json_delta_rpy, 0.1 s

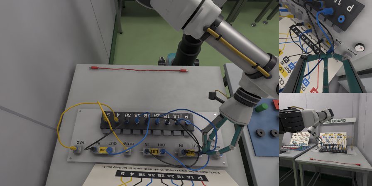R 723 -157 103, 56 -34 -76, 13 94 -33, 0, tips 0 -4 200, 2 4 201, -5 4 201. Base. Camera 762 -381 654, -43 0 -90, 3 100 -1

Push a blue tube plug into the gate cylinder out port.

{"arm": {"position": {"x": -0.1, "y": 1.0, "z": -1.0}, "grip": 0.05}}
